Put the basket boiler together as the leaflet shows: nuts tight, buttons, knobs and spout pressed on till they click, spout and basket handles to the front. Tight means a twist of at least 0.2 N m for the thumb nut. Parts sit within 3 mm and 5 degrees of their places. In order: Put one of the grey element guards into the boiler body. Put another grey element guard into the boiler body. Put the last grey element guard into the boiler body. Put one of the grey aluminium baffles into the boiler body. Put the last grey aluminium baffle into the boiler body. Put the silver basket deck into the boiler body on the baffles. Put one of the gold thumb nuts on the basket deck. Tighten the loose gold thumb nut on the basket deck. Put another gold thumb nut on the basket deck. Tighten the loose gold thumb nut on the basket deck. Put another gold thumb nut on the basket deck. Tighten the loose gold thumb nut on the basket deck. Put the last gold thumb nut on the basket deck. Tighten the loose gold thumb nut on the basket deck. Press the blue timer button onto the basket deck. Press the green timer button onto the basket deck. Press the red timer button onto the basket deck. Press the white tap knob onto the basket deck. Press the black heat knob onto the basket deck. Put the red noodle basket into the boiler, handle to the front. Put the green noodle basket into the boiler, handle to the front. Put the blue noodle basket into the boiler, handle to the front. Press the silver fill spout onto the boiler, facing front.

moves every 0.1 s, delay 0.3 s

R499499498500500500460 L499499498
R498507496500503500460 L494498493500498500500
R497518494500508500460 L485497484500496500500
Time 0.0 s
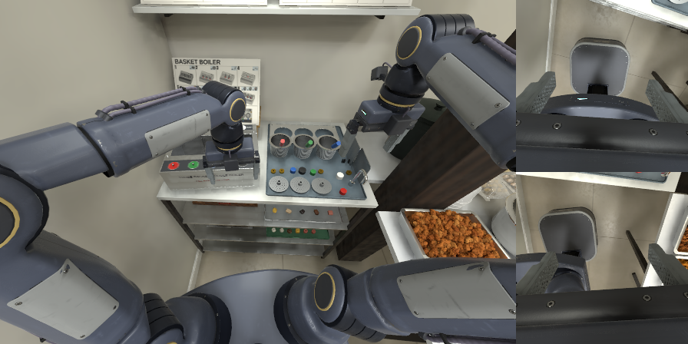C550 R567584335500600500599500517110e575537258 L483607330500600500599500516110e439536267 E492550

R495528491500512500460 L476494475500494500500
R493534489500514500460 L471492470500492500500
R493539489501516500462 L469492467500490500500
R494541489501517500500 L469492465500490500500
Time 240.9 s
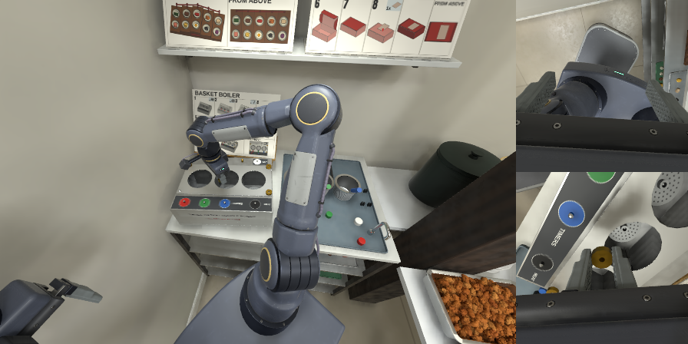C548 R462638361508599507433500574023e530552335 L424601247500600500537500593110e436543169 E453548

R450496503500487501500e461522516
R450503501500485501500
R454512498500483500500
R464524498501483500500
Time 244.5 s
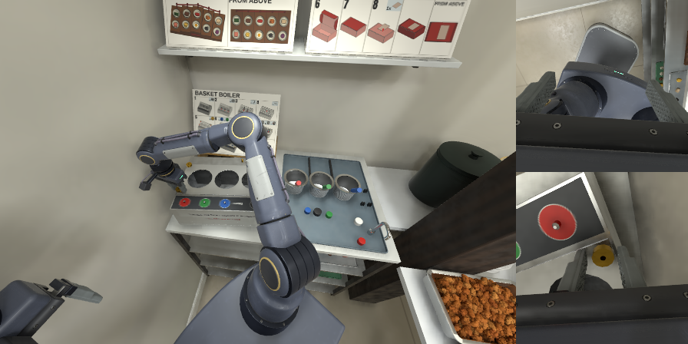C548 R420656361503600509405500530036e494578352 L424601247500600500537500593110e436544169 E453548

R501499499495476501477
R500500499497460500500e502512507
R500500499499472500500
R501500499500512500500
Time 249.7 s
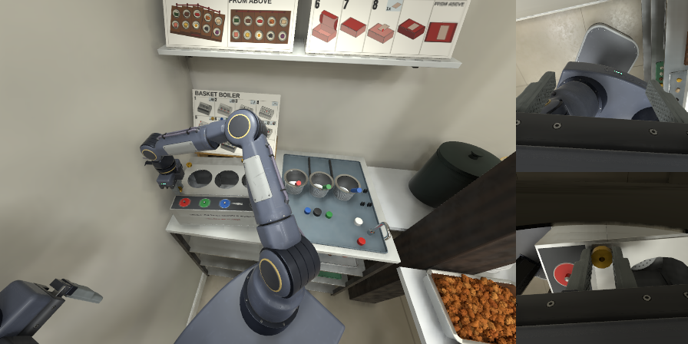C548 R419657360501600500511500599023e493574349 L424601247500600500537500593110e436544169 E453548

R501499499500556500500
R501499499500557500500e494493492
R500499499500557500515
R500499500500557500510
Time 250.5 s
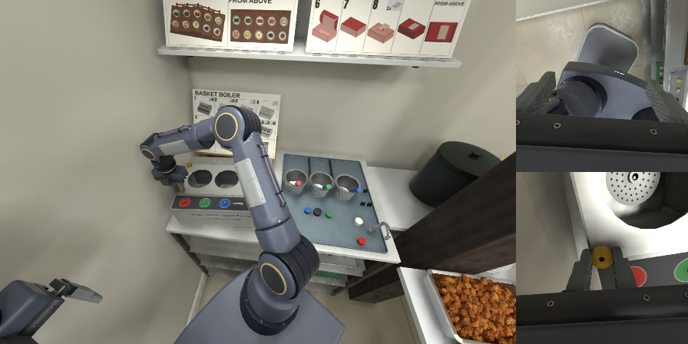C548 R419656360500600500599500490023e488566342 L424601247500600500537500593110e436544169 E453548

R501500500500443500500
R501500500500443500500
R501499500500444500500
R501498500500442500500e506511509
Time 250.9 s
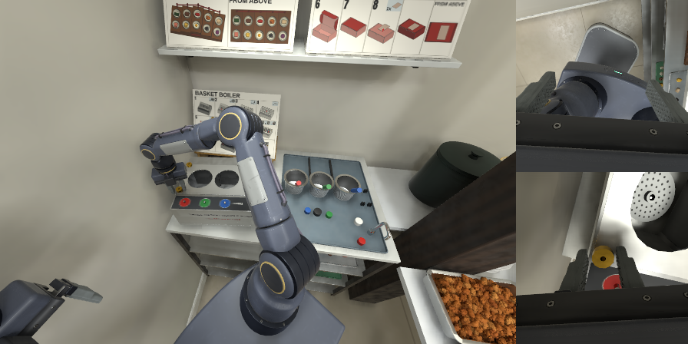C548 R419657360500600500590500543033e490568344 L424601247500600500537500593110e436544169 E453548

R501499500500442500500
R501500499500442500500
R501499499500443500500
R501499499500443500500e505511509
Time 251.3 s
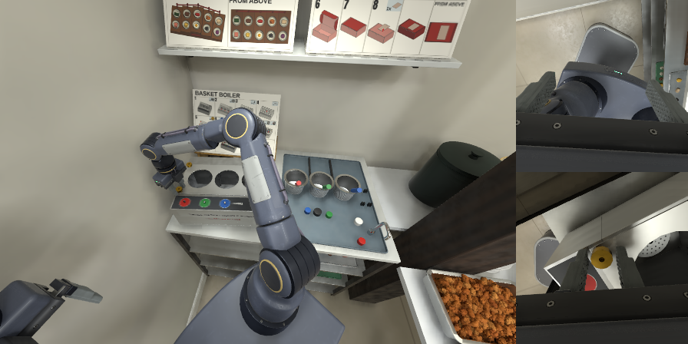C548 R419656361500600500530500596033e492572348 L424601247500600500537500593110e436543169 E453548

R501499499500443500500
R501500499500442500500
R501500499500442500500e503512507
R501500499500444500500
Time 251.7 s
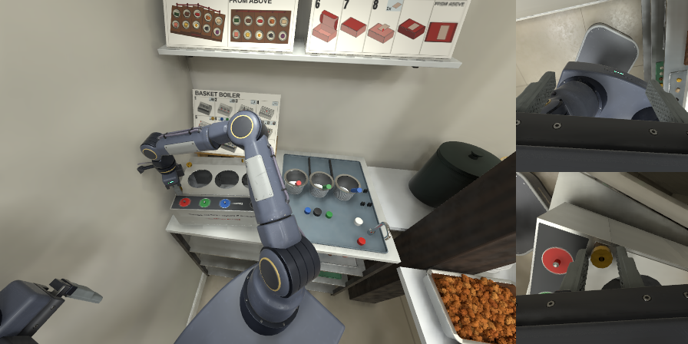C548 R419656361500600500459500591033e494576351 L424601247500600500537500593110e436544169 E453548

R501500499500443500480
R501499499500443500500
R501499499500455500500e502509505
R501499499500477500500
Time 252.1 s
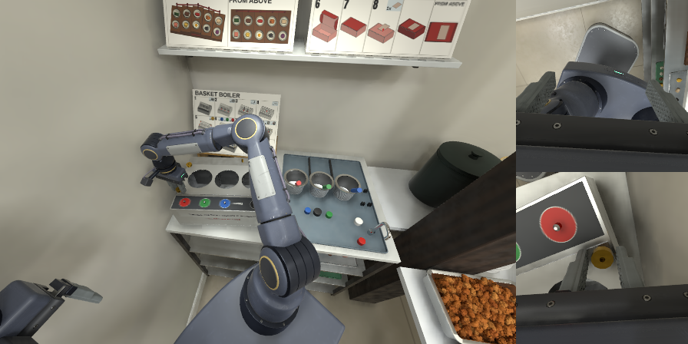C548 R419656361500600500402500520033e495581354 L424601247500600500537500593110e436544169 E453548

R501499499500494501500
hold
hold
hold
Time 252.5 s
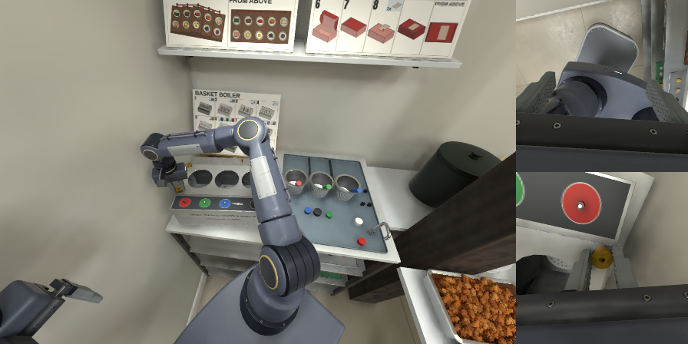C548 R419657360500600500405500469025e496584356 L424601247500600500537500593110e436544169 E453548

hold
R501499499500523500500
R501499499500547500500
R501499500500556500500e497492495
R501499500500558500500
R501499500500557500500
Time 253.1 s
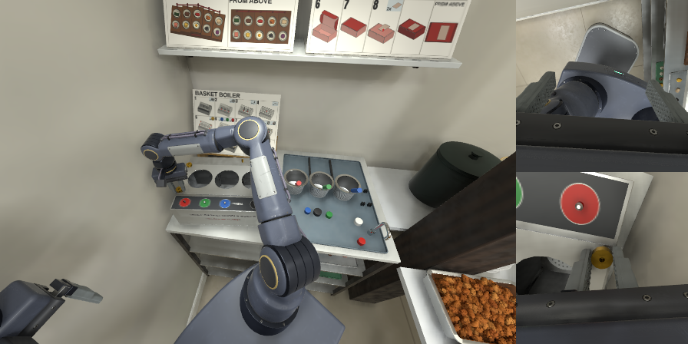C548 R419657360500600500402500481025e496583355 L424601247500600500537500593110e436544169 E453548

R501499500500558500500e496491494
R501499500500557500500
R501499500500557500500
R501499499500557500500e495491493
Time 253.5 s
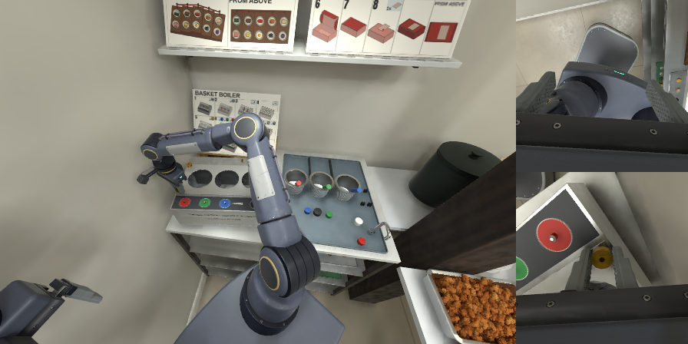C548 R419657360500600500420500559025e495579353 L424601247500600500537500593110e436544169 E453548

R501499499500558500500
R501499499500557500500
R501499499500557500500e494492492
R501499499500557500500
